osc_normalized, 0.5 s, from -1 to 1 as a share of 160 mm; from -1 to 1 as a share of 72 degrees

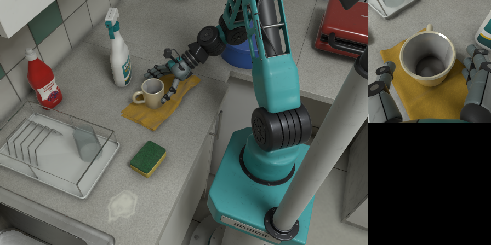R 416 -89 62, 56 62 -54, 74 -67 0, 98, tips 0 -58 122, 19 56 124, 0 55 123, -19 56 123. Camera 47 579 833, 24 -58 -78, -92 -39 0

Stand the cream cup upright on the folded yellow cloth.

[-0.172, -0.267, 0.380, -0.059, 0.046, 0.044, -0.87, 0.000, 0.000, 0.000, 0.000, 0.000, 0.000, 0.000, 0.000, 0.000, 0.000, 0.000, 0.000]
